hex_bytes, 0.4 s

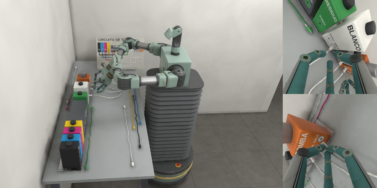R -319 1111 1818, -64 77 -6, 76 64 7, 11, tips 0 -22 147, 8 -3 145, -8 -3 145. L -293 1068 1620, -64 76 -6, -76 -65 -8, 24, tips 0 20 147, 18 -10 147, -17 -10 147. Base. Camera 1181, 3 56 83, 100 -4 0

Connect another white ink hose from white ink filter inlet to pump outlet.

8007F286F800800800F38800800800800800800800800800823805802800800800D54800800800800800800800800800800800800
